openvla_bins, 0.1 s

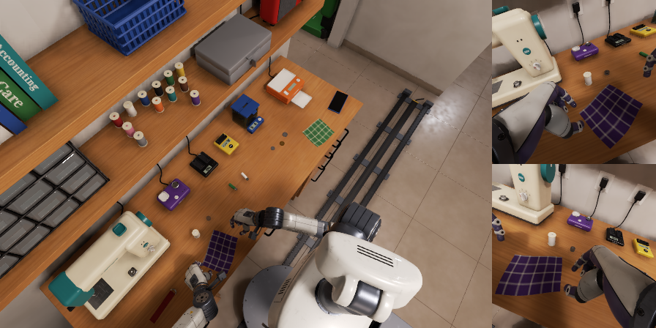R -37 278 1228, -26 66 70, -78 -57 25, 18, tips 15 24 124, 15 70 125, 6 43 74, -10 40 66, -21 39 60. L -165 419 1155, 21 14 97, 78 57 -25, 18, tips 15 -24 125, 15 -70 126, 6 -43 74, -10 -40 66, -21 -39 60. Base. Camera 2098, 2 -44 -90

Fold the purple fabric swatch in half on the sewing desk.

128 129 129 127 128 126 46 128 128 128 128 128 128 128 128 128 128 128 128 128 128 128 130 128 129 127 128 126 48 128 128 128 128 128 128 128 128 128 128 128 128 128 128 128 128 128 128
